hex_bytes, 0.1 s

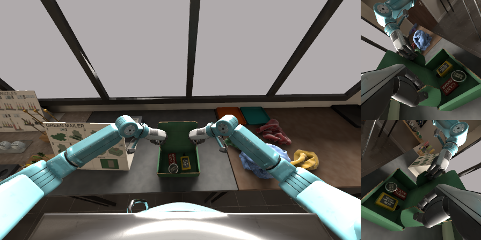R 82 557 330, 4 98 17, -98 0 20, 0, tips 15 37 124, 21 50 124, 5 51 124. L -107 556 327, -3 99 17, -97 0 -22, 0, tips 16 -40 123, 20 -52 124, 5 -53 124. Base. Head 0 49. Camera 1599, 0 75 66, 100 0 0

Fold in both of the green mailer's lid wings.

8388028157EA78E804FFF80080080080080080080080080082A80E81682E7957F5FFF800800800800800800800800800800800800800800
